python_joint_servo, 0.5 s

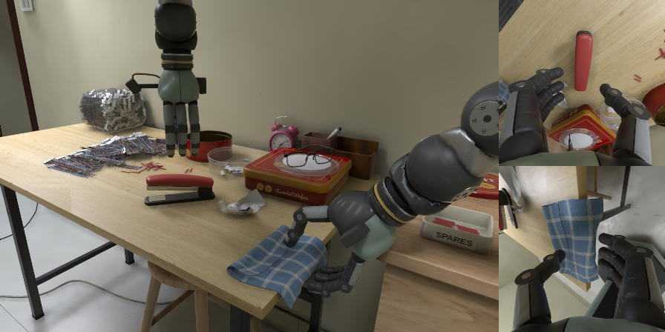R joints 88 32 -124 95 -20 14 -115, 519 -7 13, -2 64 -77, 0 -77 -64, 52, tips 0 -35 145, 23 34 147, 0 34 146, -23 34 147. L joints 108 42 -120 88 -73 13 4, 578 313 128, 0 1 -100, 64 77 0, 56, tips 0 38 145, 23 -36 147, 0 -36 146, -23 -36 146. Torso joints 629. Camera 105 -171 314, 79 52 -33, 56 -83 2
right.servo_j([1.541, 0.552, -2.162, 1.658, -0.347, 0.253, -2.000])
right.gripper.move(0.052)
right.move_thumb(0.000, -0.035, 0.145)
right.move_index(0.023, 0.034, 0.147)
right.move_middle(0.000, 0.034, 0.146)
right.move_ring(-0.023, 0.034, 0.147)
left.servo_j([1.880, 0.742, -2.091, 1.542, -1.275, 0.230, 0.077])
left.gripper.move(0.056)
left.move_thumb(0.000, 0.038, 0.145)
left.move_index(0.023, -0.036, 0.147)
left.move_middle(0.000, -0.036, 0.146)
left.move_ring(-0.023, -0.036, 0.146)
torso.move(0.629)

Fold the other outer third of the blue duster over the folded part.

right.servo_j([1.518, 0.548, -2.168, 1.635, -0.334, 0.256, -2.016])
right.move_middle(0.000, 0.034, 0.147)
left.servo_j([1.879, 0.739, -2.091, 1.540, -1.276, 0.231, 0.077])
left.gripper.move(0.057)
left.move_ring(-0.023, -0.037, 0.147)
